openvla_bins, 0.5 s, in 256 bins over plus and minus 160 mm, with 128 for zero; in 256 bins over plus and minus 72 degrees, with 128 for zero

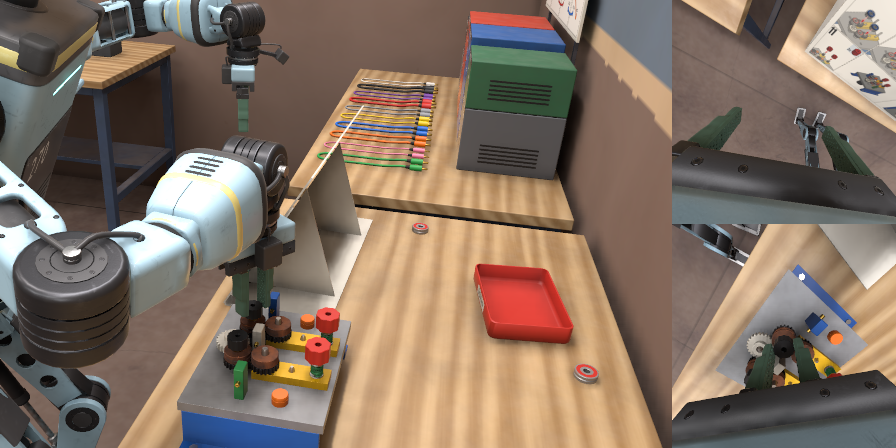R -118 111 930, -6 89 45, 74 -27 62, 27. L -203 -234 1441, -6 89 45, 12 45 -89, 110. Base. Camera 654, 6 -89 -45

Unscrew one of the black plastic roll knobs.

128 127 128 133 39 84 1 128 128 128 128 128 128 255 128 128 128
